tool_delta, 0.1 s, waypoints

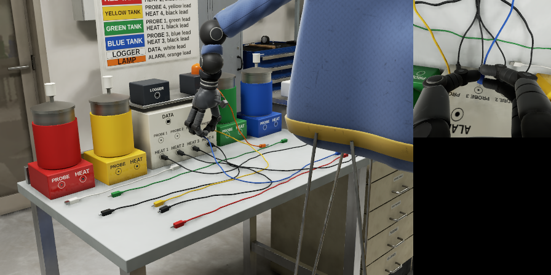R -28 471 1632, -14 98 16, -69 2 -72, 1, tips 0 -15 161, 15 5 157, -15 12 159. Base. Camera 575, -1 28 96, 100 3 0

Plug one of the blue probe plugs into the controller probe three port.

R501501500501500500499t500507494i500501500m500490495 B500500500
